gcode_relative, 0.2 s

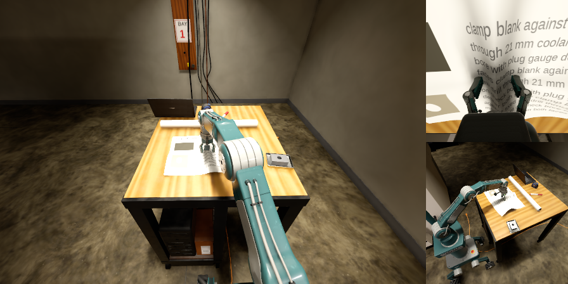R 660 168 8, 0 0 -100, 5 -100 0, 51. Base. Head -1 39. Camera 27 154 579, 78 -2 -63, -2 -100 0

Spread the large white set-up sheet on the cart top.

G91 G1 X-0.2 Y-0.5 Z0.3 A0.0 B0.0 C0.0 S49.4
